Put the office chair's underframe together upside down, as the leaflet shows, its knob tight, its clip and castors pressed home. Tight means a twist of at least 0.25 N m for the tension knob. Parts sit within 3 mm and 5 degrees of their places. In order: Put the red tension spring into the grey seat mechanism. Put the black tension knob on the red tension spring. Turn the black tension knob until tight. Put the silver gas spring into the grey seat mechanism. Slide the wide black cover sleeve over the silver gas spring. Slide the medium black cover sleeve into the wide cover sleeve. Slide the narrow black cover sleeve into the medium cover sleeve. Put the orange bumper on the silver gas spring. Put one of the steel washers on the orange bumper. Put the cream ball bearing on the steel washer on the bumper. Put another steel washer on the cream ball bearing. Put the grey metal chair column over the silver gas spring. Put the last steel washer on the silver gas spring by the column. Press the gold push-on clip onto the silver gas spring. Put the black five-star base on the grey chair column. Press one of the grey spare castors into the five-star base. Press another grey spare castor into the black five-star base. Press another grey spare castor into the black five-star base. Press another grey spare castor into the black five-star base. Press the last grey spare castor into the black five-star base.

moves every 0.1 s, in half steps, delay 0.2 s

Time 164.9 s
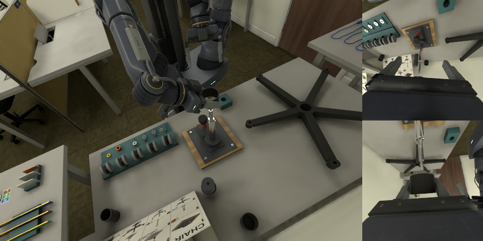C553 R507601347572561532460500592059e440533395 L504602394501585448600500503110e545531487

R500538500
R500550500
R500554502
R500556502
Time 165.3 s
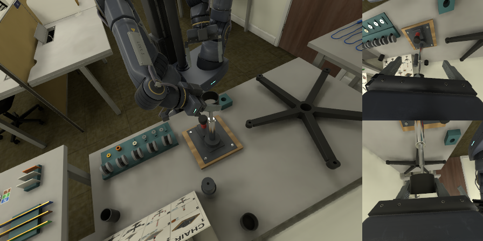C553 R507608346572561532460500592059e443534392 L504602394501585448600500503110e545531487

R500554502
R499554504
R497556504
R497558504
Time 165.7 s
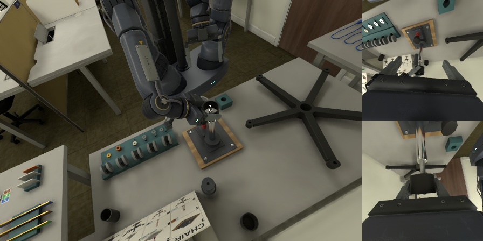C553 R507620346572561532460500592059e449537387 L504602394501585448600500503110e545531487

R498556502
R498554500
R498554502
R500554502
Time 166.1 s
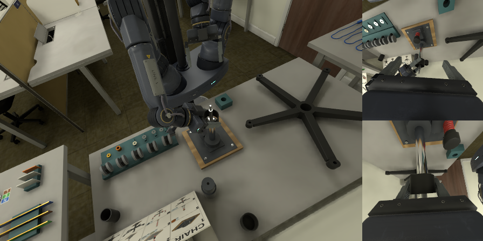C553 R507633346572561532460500592059e455541380 L504602394501585448600500503110e545531487

R502554502
R502556502
R500554502
R500554502
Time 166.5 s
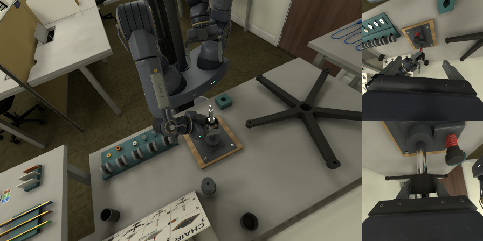C553 R507645346572561532460500592059e460546372 L504602394501585447600500503110e545531487

R500550502
R500548502
R498540502e520528477
R500526500
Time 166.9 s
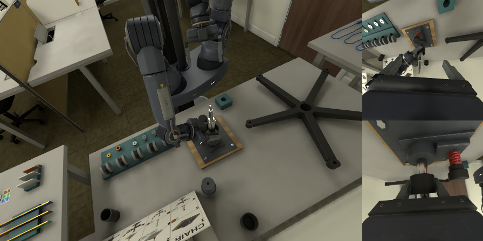C553 R507657346572561532460500592059e463553365 L504602394501585448600500503110e545531487

R500512500
hold
hold
R500498502
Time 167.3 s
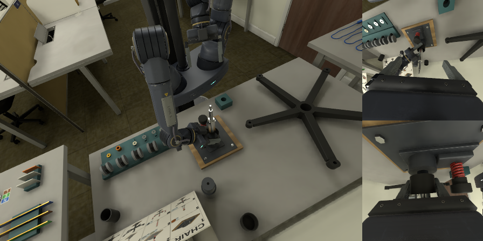C553 R507662346572561532460500592059e466556363 L504602394501585448600500503110e545531487

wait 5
R500500502
R499502504
R499504504
R501506504
R501508504
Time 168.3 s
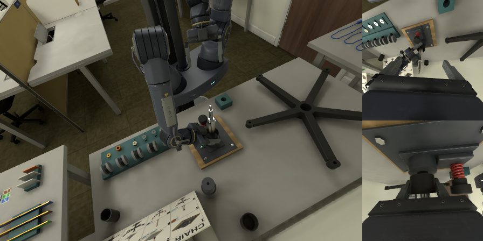C553 R507662347572561531460500592059e466556363 L504602394501585448600500503110e545531487

R499508504
R499506504
R499506504
R500504502
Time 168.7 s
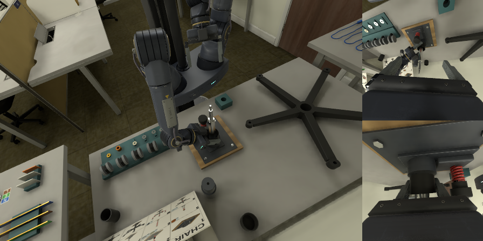C553 R507664347572561531460500592059e466558362 L504602394501585448600500503110e545531487

R502504502
hold
hold
R500502502
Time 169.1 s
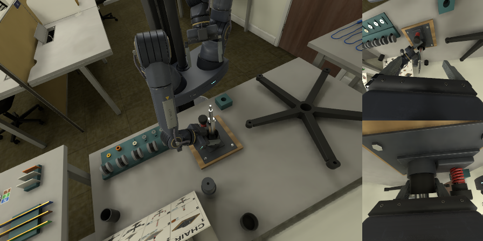C553 R507665347573561531460500592059e466558361 L504602394501585448600500503110e545531487

hold
hold
hold
hold
R500502502500498500515
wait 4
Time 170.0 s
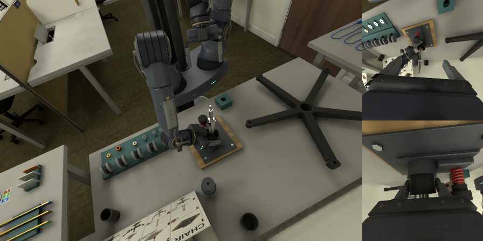C553 R507666347572561532460500592074e466559361 L504602394501585448600500503110e545531487

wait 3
R498498502
R483490495
R466480488
R449466479
R438456472
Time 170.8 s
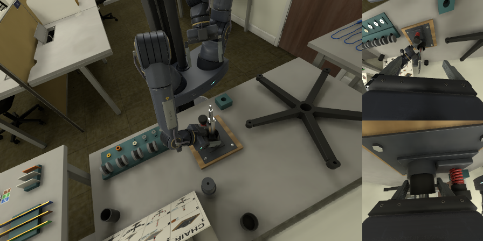C553 R506665347572561532460500591074e466558361 L504602394501585448600500503110e545531487

R437444466
R440434463500500500503
R442430463
R443430465
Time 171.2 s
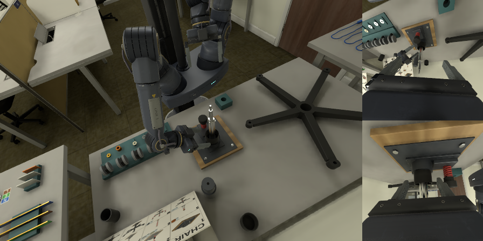C553 R492654340572561532460500592074e456552364 L504602394501585448600500503110e545531487

R449434466500500500500
R454436465500500500497
R462448473
R473464483
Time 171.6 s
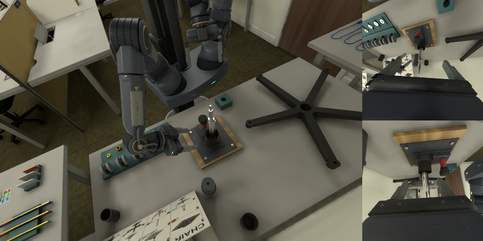C553 R480639332572562532460500592077e450548368 L504602394501585448600500503110e545531487

R487480494
R496492499
hold
hold
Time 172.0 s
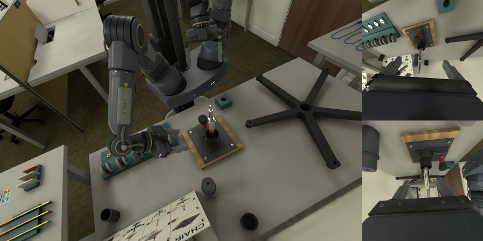C553 R475633328572561532460500592072e448548368 L504602394501585448600500503110e545531487

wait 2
R510498492500508500500
R520496481500516500500
R530492469500526500500
R536490460500532500500
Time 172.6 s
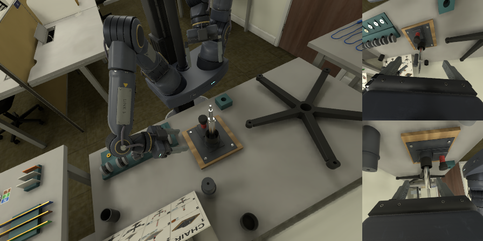C553 R476633326573561529463500593072e449548368 L504602394501585448600500503110e545531487

R538490456498534500500
R538490458498534500503
R538490456500536500500
R538492456500534500500
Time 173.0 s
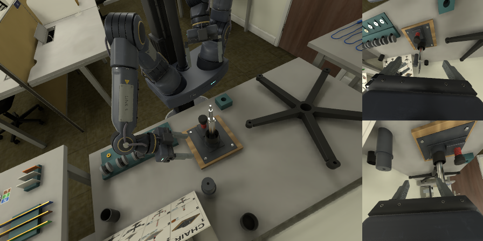C553 R484631317578561511486500599072e450546371 L504602394501585448600500503110e545531487

R536492458500534500500
R531492465500532500497
R520494479498520500500e492492511
Re465494504
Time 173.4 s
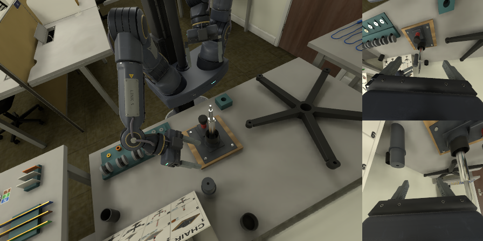C553 R491630309579561494508499600075e452545373 L504602394501585448600500503110e545531487

R500496500500500500496e451496499
R498498502500500502500e451498499
Re455500500
Re458504498
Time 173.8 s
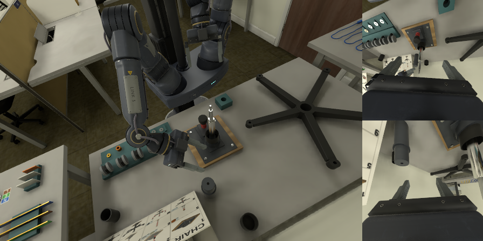C553 R493629305578561487517499599071e444544374 L504602394501585448600500503110e545531487

Re458506498
Re460506497
Re462506497
Re464508496
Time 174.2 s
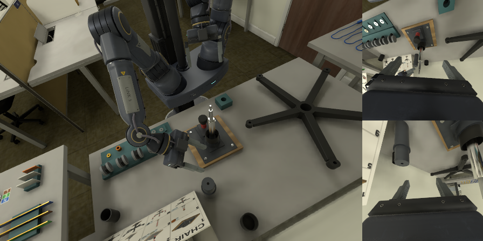C553 R493630306577562487517500599071e435545374 L504602394501585448600500503110e545532487

Re464510497
Re466510498
R500496502e466512496
Re466512496
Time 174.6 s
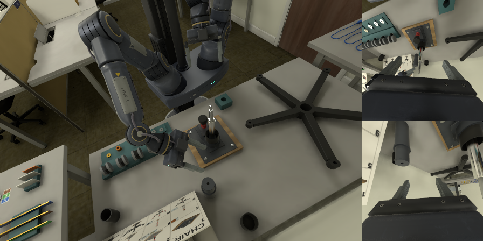C553 R493630306577562487517500599071e427547373 L504602394501585448600500503110e545532487

Re466514496
R510496490500510498500
R526494470500524498500
R535494462500532500500
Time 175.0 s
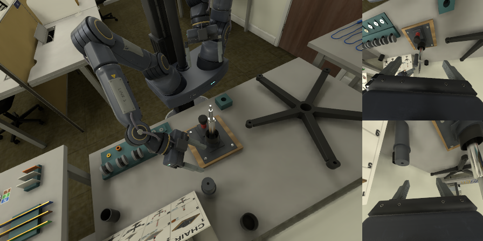C553 R493629305577562486518500598071e421549372 L504602394501585448600500503110e545532487

R536496458500534502500
R537500456498536500500
R537502454498536500500
R537504454500536500500
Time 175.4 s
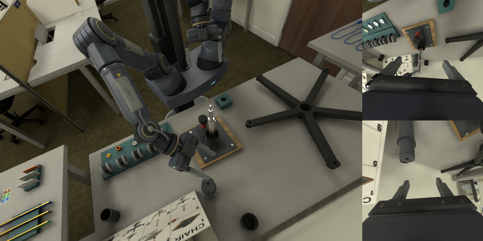C553 R500629296572562469540500592071e426549370 L504602394501585448600500503110e545532487

R537504454500534500500
R537506456498534500500
R537508456500534502500
R537508456500536502500
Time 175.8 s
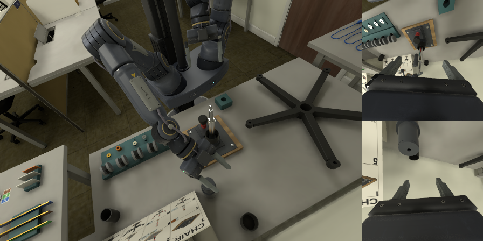C553 R508630286562562451562499578071e436550367 L504602394501585448600500503110e545532487

R537508456498536500500
R532510457500534500500
R532510457500534500500
R534506459498534500500
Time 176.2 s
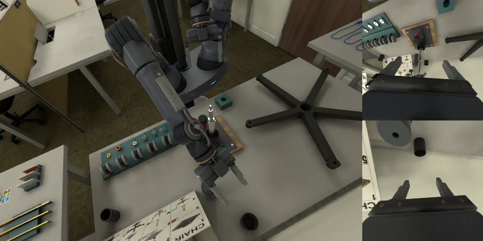C553 R516633275547562437581499559071e459551367 L504602394501585448600500503110e545532487

R532506461500534502500e655548541
R526502466500528502500e633556539
R520500477498518500500
R510500488498510500500
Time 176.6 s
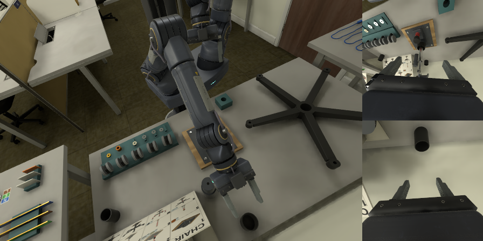C553 R523635266530562428592500538071e489559374 L504602394501585448600500503110e545531487

hold
hold
hold
hold
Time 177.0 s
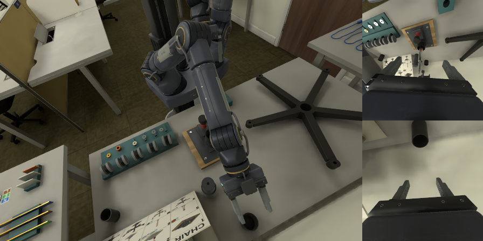C553 R525635263525562425595500532071e495563376 L504602394501585448600500503110e545531487

R500500502
R502504502
R506510503500498498500
R509514504501496496500
R511518504499496496500
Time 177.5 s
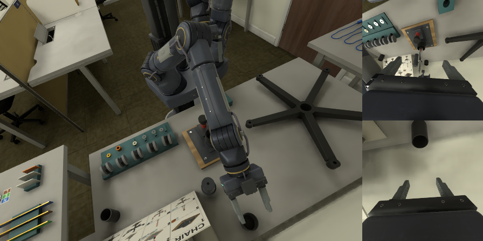C553 R526636264526562426594500533071e494564375 L504602394501585447600501503110e545531487

R517522505499496496500
R521524506499494494500
R523524506499494492500
R521522508499496492500
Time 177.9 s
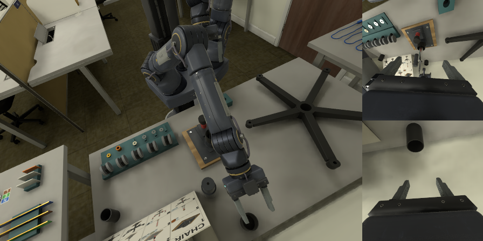C553 R530642264531560427593496536071e490564370 L504602394501585447600501503110e545531487

R525518511499496494500
R523514510497498493500e467508470
R519510508e456508463
R509508504498500498500
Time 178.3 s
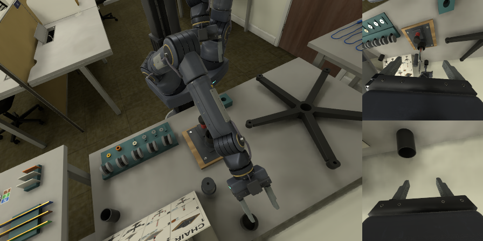C553 R535646266536558427592492538071e484565364 L504602394501585447600501503110e545531487

R506504501496500499500e452514461
R502498498496502501500e446516460
R497490495497502504500e446518464
R492482497499502504500e448516470
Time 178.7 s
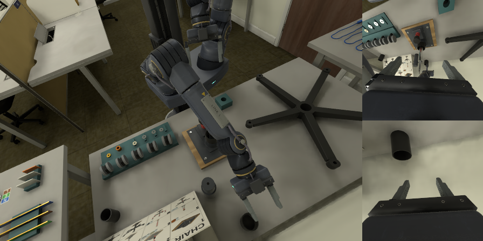C553 R536647266535556425592492537071e473567356 L504602394501585447600501503110e545531487

R489478496499504504500e450516473
R485472495499504504500e450514475
R481470494501504504500e451514479
R479466494501504504500e454514484
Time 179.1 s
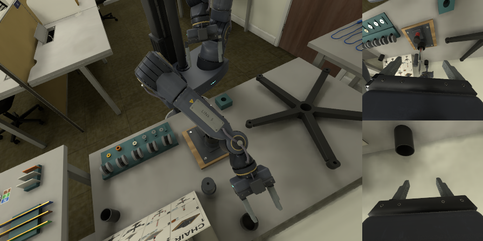C553 R534643265531557424594495535071e462570351 L504602394501585447600501503110e545531487

R478466496501502504500e458512486
R478468498503502505500e459510489
R478470498503502505500e465510490
R480472498e471508493
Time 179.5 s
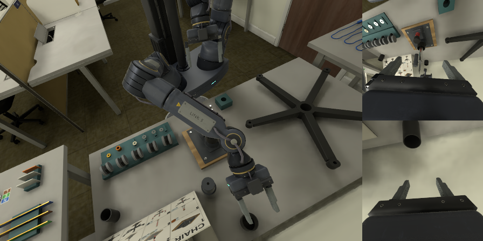C553 R529636263527559424595498533071e452573348 L504602394501585447600501503110e545531487

R482476499502500502500e476506496
R486480499502500502500e482506497
R490484500
hold
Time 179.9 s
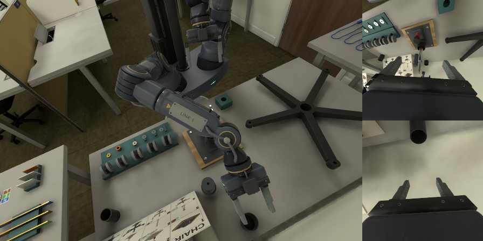C553 R525631263526561425595500532071e446574347 L504602394501585448600500503110e545532487

R498496502
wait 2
R500500502
R502510502
R502526500e504520491
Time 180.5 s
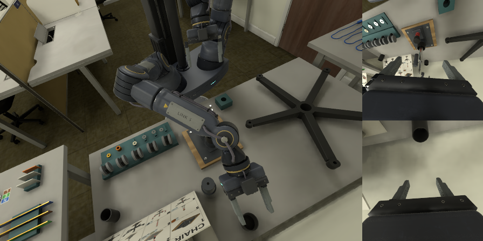C553 R525630262525561425595500532071e446574347 L504602394501585448600500503110e545532487

R502544498
R501560496
R502564498
R502564498
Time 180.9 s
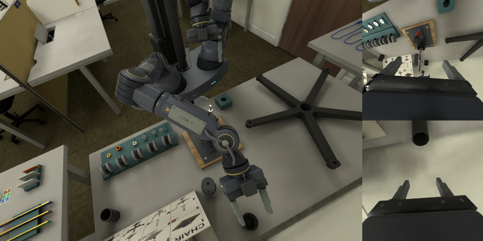C553 R525638262525561425595500532071e447578345 L504602394501585448600500503110e545532488

R502560498
R502556498
R502542500
R500530502e502524490
